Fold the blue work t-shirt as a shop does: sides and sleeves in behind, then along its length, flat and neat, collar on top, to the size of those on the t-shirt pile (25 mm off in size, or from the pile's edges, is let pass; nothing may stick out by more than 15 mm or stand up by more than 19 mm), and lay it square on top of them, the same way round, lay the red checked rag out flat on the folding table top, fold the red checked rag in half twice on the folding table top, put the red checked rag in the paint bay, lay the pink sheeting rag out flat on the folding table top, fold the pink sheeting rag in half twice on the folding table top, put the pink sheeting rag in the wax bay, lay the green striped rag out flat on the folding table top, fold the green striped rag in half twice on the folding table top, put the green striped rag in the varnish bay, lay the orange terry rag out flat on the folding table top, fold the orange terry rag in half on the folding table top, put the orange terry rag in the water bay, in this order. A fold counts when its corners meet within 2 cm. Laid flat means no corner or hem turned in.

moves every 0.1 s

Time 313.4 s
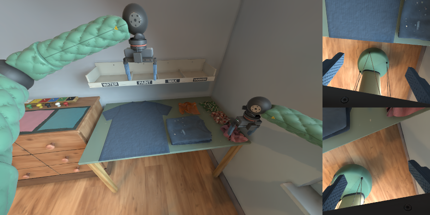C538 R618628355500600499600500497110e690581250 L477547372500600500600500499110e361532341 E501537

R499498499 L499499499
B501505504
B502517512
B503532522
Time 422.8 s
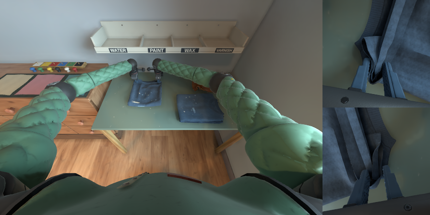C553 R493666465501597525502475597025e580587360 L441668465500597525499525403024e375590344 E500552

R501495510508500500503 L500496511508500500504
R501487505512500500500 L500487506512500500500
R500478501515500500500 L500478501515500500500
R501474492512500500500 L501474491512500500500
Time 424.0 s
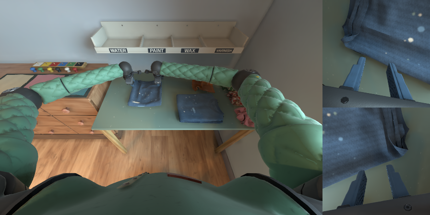C553 R493647432501592538502462592037e606580356 L439648432500592538500538408039e348583326 E500552

R505495448489500500503e511503495 L496495451488500500500
R504498455491500500500 L497497458490500500500
R503499466492500500500 L497498467493500500500
R501500482 L498499482496500500500
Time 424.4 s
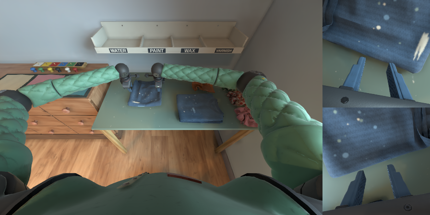C553 R494646416501596527502473596040e612581354 L437648417500596527500527404039e342581321 E500552

L500499494498500500504
R501499499
hold
L501498499500500501497
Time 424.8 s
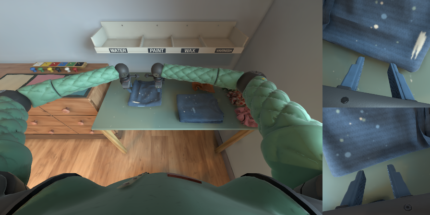C553 R494646415501597526502474597040e612581354 L437648416500597526500526403043e342581320 E500552

hold
hold
hold
R499503491499500500505 L501502490499500500503
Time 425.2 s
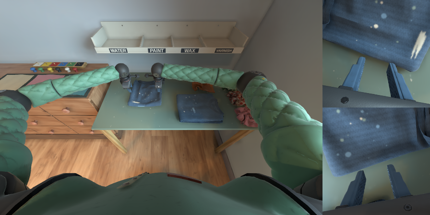C553 R494646415501597526502474597040e612581354 L437648416499597526500526403040e342581320 E500552

R497509482497500500500 L502506480497500500505
R495514473496499501500 L502510470496500499500
R494517470496499501503 L503513466496500499500
R495520470495500500500 L502517466495500500503
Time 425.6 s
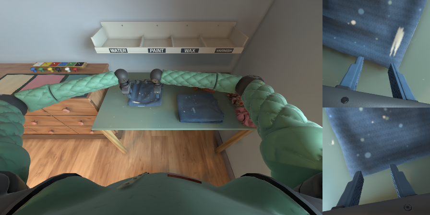C553 R492654403500598520501480598048e612586352 L438654403500598520500520402045e339583316 E500552

R496518475495500500500 L502517473495500500505
R498517482495500500500e494510499 L502516480495500500500e502505500
R500517487496500500500 L501516486496500500500
R501515492 L501514492498500500500
